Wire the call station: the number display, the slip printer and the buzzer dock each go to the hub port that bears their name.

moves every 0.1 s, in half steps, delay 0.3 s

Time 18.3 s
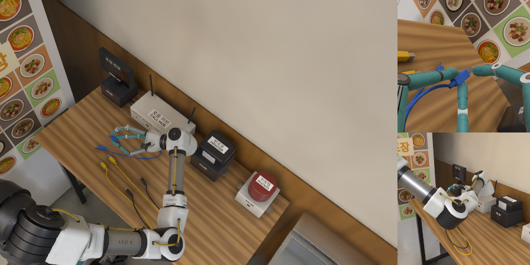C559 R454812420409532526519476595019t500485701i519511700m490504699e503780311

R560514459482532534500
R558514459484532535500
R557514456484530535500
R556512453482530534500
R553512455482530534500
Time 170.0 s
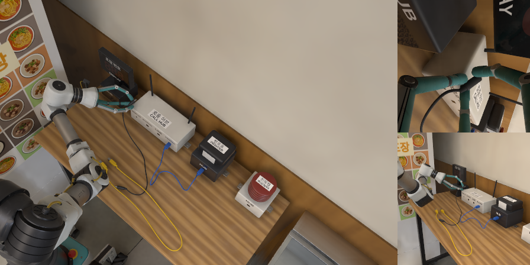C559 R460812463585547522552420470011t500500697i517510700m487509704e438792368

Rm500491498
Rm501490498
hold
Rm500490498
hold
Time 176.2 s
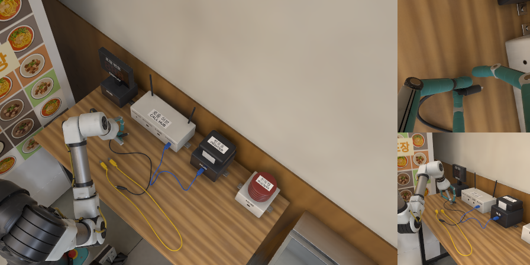C559 R452829436516590540597478510012t500505696i520512700m490499699e439812330

Rt500494501i505503499
Rt500494501i505503500
Rt500494501i506503500
Ri506504500
Ri506503499
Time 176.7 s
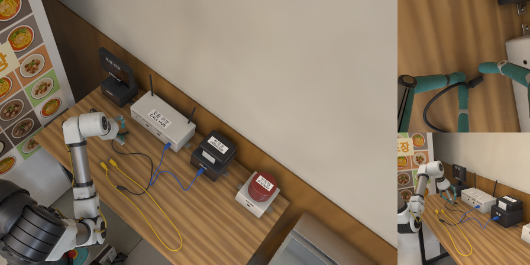C559 R452829436516590540597478510020t500494699i528516700m490505700e439812330

Ri506503500
Ri506503500
Ri504503500
hold
Rt500504500m502499500
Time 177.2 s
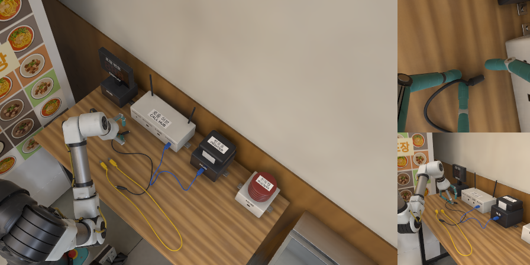C559 R452829436516590540597478510029t500489700i536521700m490505700e439812330

hold
hold
hold
hold
hold
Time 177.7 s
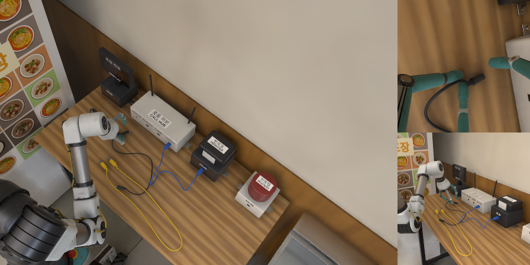C559 R452829436516590540597478510029t500493700i540524700m492504700e439812330

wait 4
R498498499504502493500
R499500497511504487500
R500500494515504482500
R499500491515504480500
R501498492515506480500
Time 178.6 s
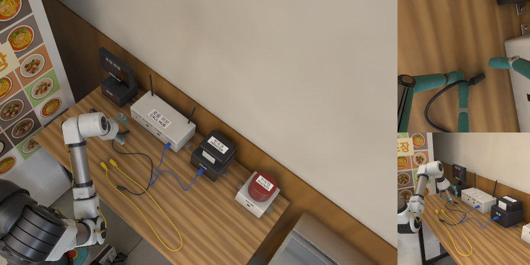C559 R452829436519589542596475509029t500493700i540524700m492504700e439813329

R499500491515506480500
R501500492515506480500
R501502490515504480500
R503504492515504480500e513504462
R500504494515504482500
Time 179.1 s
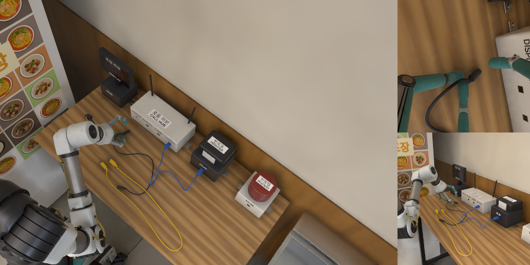C559 R453829435532581549593462502029t500493700i540524700m492504700e439814322

R499502496511504487500
hold
R498498499
R498498499501500498500
R498498499
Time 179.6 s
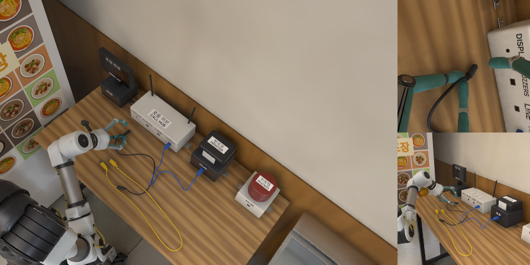C559 R455829434543572555587451496029t500493700i540524700m492504700e440815315

hold
Ri493495500
hold
Ri493496500
Ri493496500
Ri493496500
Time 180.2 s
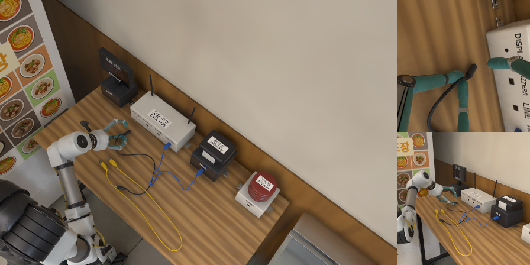C559 R455829434543571556587451495025t500493700i535520700m492504700e440815314

Ri494496500
Ri494496500
Ri494497500
Ri493497500
hold
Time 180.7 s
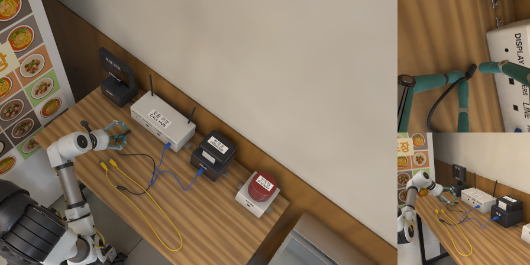C559 R455829434543571555587451495018t500493700i527515700m492504700e440815314

hold
hold
R502498507
R506498513
R512500521502502501500
R514500526
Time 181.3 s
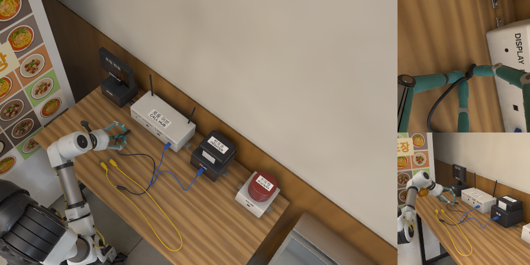C559 R455829434543571555587451495012t500493700i519511700m492504700e440815314

R516500529502502501500
R516500529502502501500
R514500528501502503500
R513500525504502501500e511496518
R512498521
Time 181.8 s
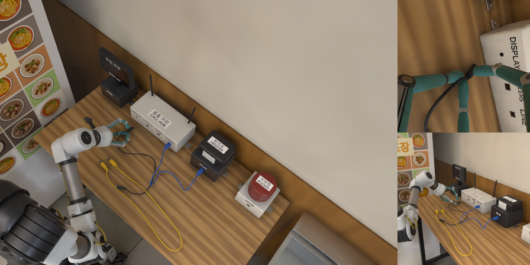C559 R459829439544571556587451494012t500493700i519511700m492504700e441815318

R509500516502502501500
R509500511
R506498513
R505498510
R505498510502500501500
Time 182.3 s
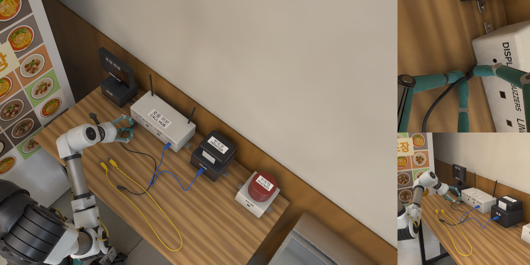C559 R461830444544570556587452492012t500493700i519511700m492504700e442814322

R505498510
R505498510
hold
hold
hold
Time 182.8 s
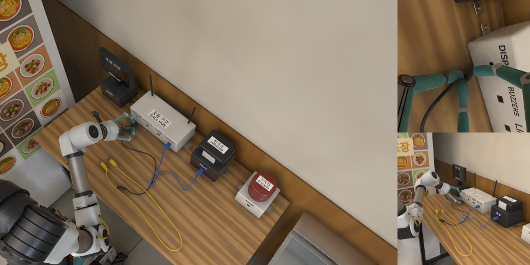C559 R463830446544570556588453491012t500493700i519511700m492504700e442814323

hold
R498494499t500494500i492495500m497502500
hold
R497492501t500496500
hold
hold
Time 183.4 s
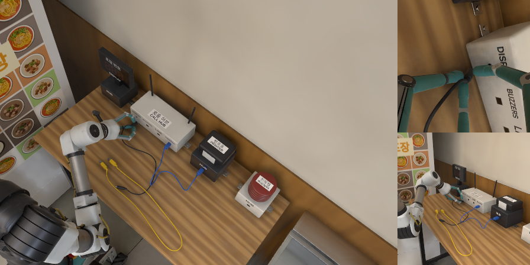C559 R463830447544570556588453491012t500492700i517510700m492504700e442814324

R498498499
hold
hold
R498500499504504499500
R500500500509506499500
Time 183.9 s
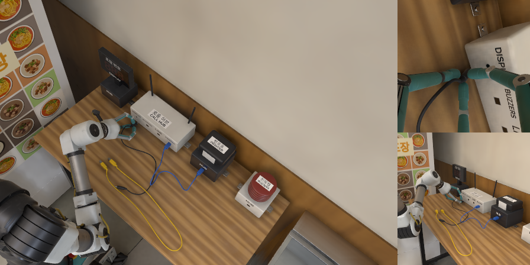C559 R463829447544570556588453491012t500488700i511507700m489506700e442814324

R500502500513508500500
R499502502513506498500
R499500502509504499500
hold
R498498499
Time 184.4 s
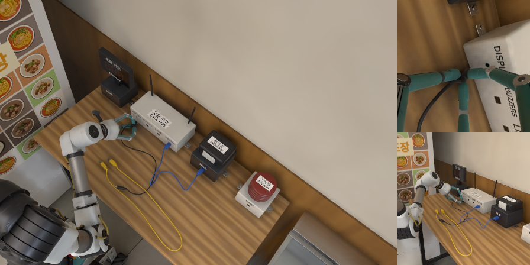C559 R464829447545568558587453487012t500488700i511507700m489506700e442814323

hold
hold
Rt500506500i495497500m506497500
hold
Rt500507499i495497499m507496499
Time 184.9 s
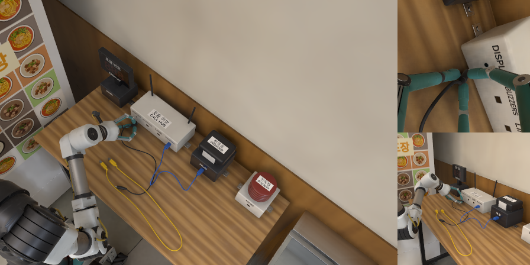C559 R464829447546566559587453484012t500488700i511507700m489506700e441814321

Rt500510498i492495498m510494497
Rt500513496i489493496m514492495
Rt500515495i487491495m515491494
Rt500516494i486490494m514490494
Rm514489494
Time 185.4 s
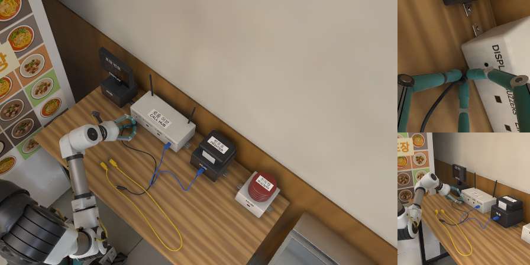C559 R464829447546566559587453484008t500491701i509506701m491506701e441814321

hold
hold
R496496499
R495492496
R492486491
R490478486e501500496
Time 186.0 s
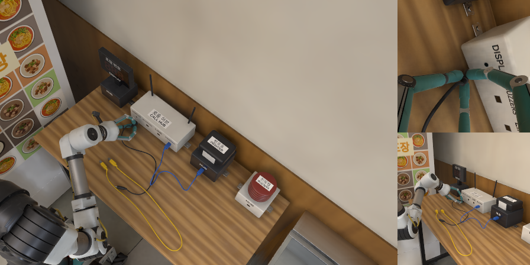C559 R464829447547566559587453484007t500492700i509506701m491506701e441814321

R486470485e501500498
R487468487e499498502
R490476492e499500504
Re499500502
hold
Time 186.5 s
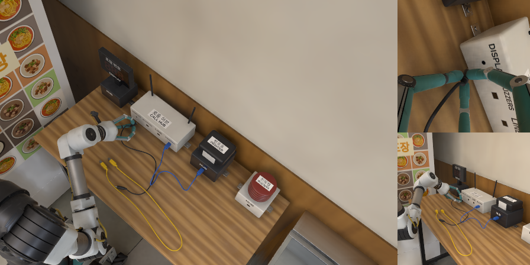C559 R462826445546566559587453484007t500492700i509506701m491506701e441814321

R496496499
hold
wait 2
R495500496511502491500
R489504494523504482500
R486508491529502476500
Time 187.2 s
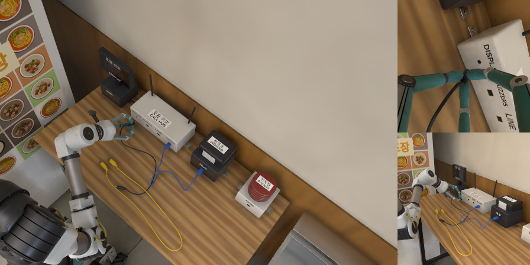C559 R462824445546566559587453484007t500492700i509506701m491506701e440814321

R488508492532502473500e512504439
R487506494535502472500e517502444
R489508496535502472500
R486506497535500472500
R486508497532500475500
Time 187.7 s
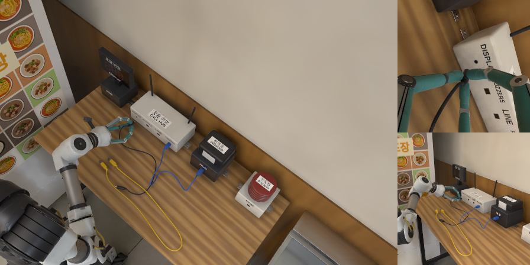C559 R461824444557546568578445472007t500493700i509506701m491506701e441816311

R488506498523500480500
hold
hold
hold
hold
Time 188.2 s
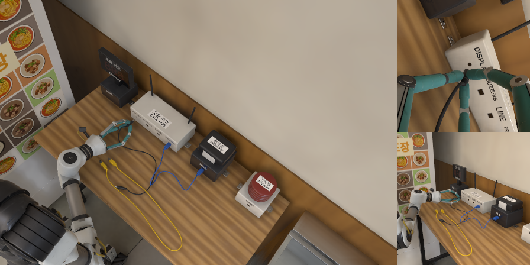C559 R459824444563523574569440461006t500493700i509506701m491506701e443816306

R502498507
R506498515
R508496520
R509496518
R507496511
hold
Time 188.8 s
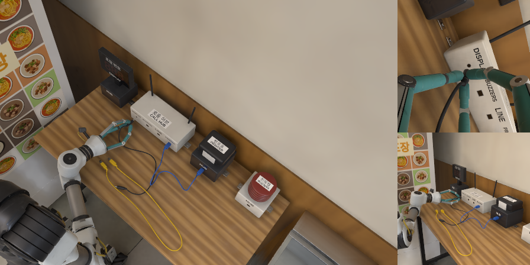C559 R460824445563522575569439460006t500493700i509506701m491506701e443815307

R502498501
hold
hold
hold
R498496499
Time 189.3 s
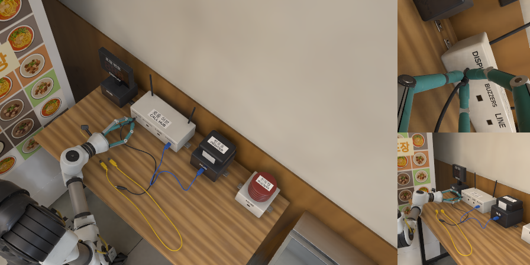C559 R462824447563522575569439460006t500493700i509506701m491506701e443815309

R497496501
R497494501
R499494504
R501496504
R503498505
R504500506
R504498506
R506498508
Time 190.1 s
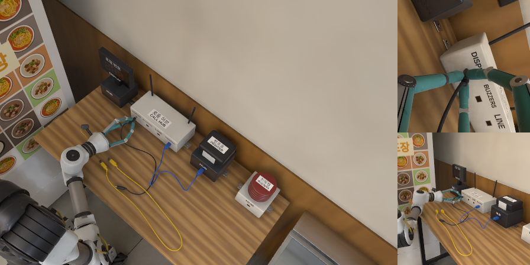C559 R462823448563522575569439460006t500493700i509506701m490506701e443815309

R507498511
R508500513
R510498514
hold
R509498511
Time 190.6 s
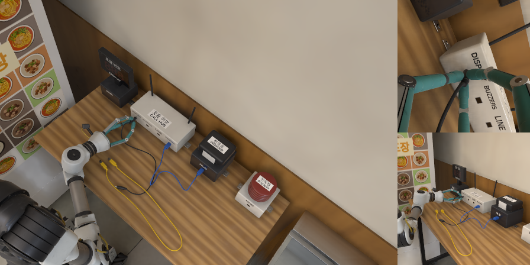C559 R462823449563522575569439460006t500494700i509506701m490506701e444815310

hold
hold
Rt500496501i499503500m503504499
hold
R503496499t500493501i502505500m499506500
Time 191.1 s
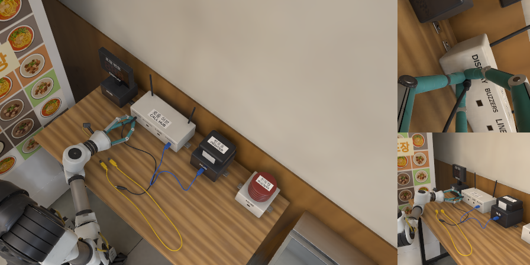C559 R463824451563522575569439460000t500497699i507500699m492499700e444815311

R498500499t500489501i506508500m494510500
R494502498t500489500i508509499m492513499
R491504497i507507499m494511499
R489504496i503502500m498502500
Ri500499501m501498501
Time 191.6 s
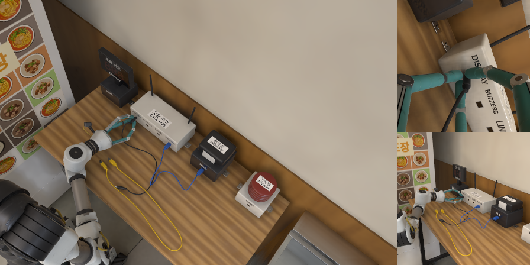C559 R464824451563522575569439460011t500489700i511505700m488503700e444815311

hold
Rm501498500
hold
hold
R488504492489502502500t500498500i501501500m499501500e496502501
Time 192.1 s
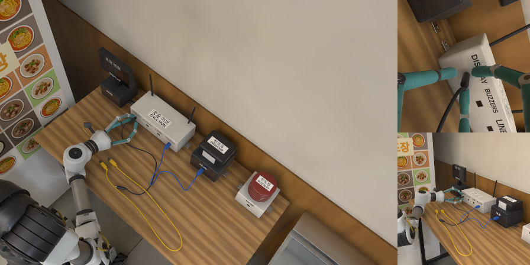C559 R464824450563521575568439459024t500482699i516510700m484510700e444815311

R486500485479504506500
R487490481474508508500
R493488478472508507500m499500500
R493492483479506506500
hold
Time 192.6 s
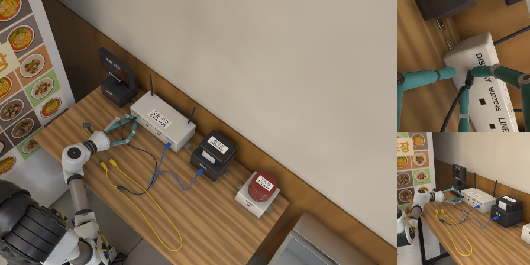C559 R462825449563525573569438462026t500480699i517510700m484510700e442815311

hold
hold
hold
R496494501
R496490501
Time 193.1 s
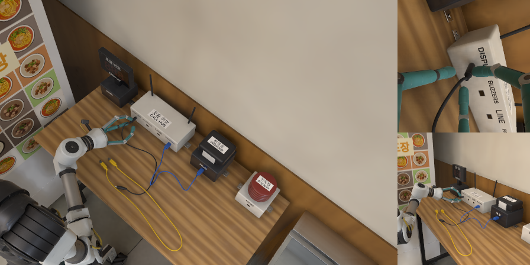C559 R461824446565537567570436467027t500480699i517510700m483510700e438816313

hold
hold
hold
hold
Rt500506500i494496500m509495498
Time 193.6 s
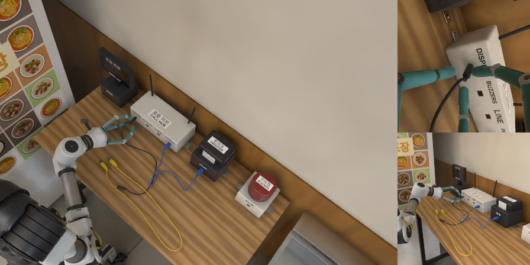C559 R461823446565537567570436467027t500480699i517510700m483510700e437816313

hold
Rt500506500i494496500m508495498
Rt500507499i495497499m507496498
Rt500507499m507496498
Rt500507499i496498500m507496499
Rt500507499i494497499m507496499
Rt500508498i493497499m508496498
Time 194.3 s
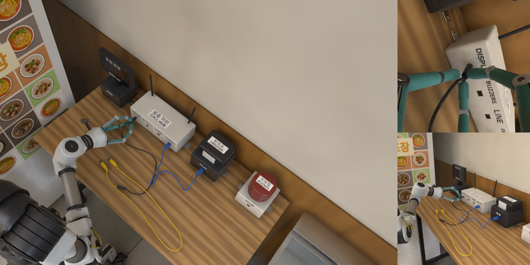C559 R461823446565537567570436467007t500490699i510505700m493504697e437816314

Rt500509497i493496498m509495496
Rt500511497i493496498m510494496
Rt500512496i493495498m510493496
hold
hold
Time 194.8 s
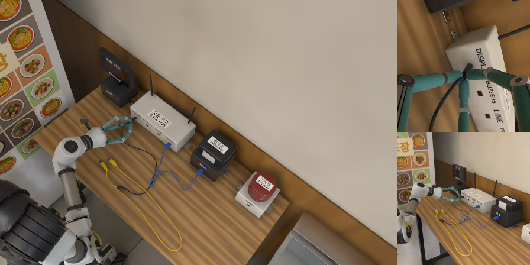C559 R461823446565537567570436467004t500492699i508505700m494504698e437816313

R499502502
R499506502
R501506504
R502504507500500500500
R505502510t500507497m508494496
R506502513t500512496m509492496
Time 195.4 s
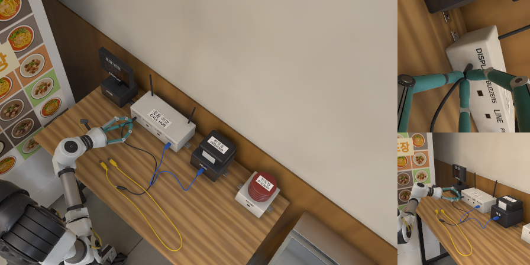C559 R461824446565536567570436467003t500493699i508506700m494505699e437816313

R508500515
R509500516t500512495m509492495
R512502515i496496499
R511504510
R512504508
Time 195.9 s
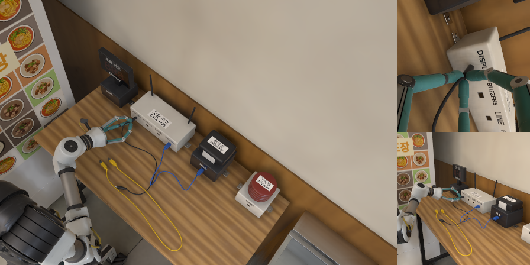C559 R461824447565536567570436467003t500493699i507507700m493504699e437816315

hold
R512502508
R509502510
R504502506
R500504500
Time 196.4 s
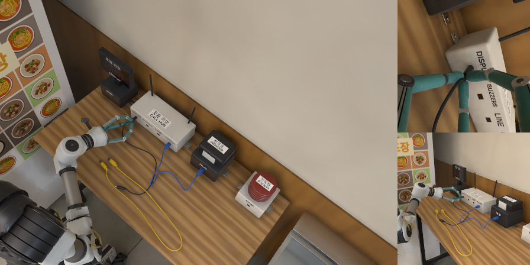C559 R461824448565536567570436467003t500493699i507507699m493504698e437816315

R496504494
R494502492
hold
R494500494
Rt500508498
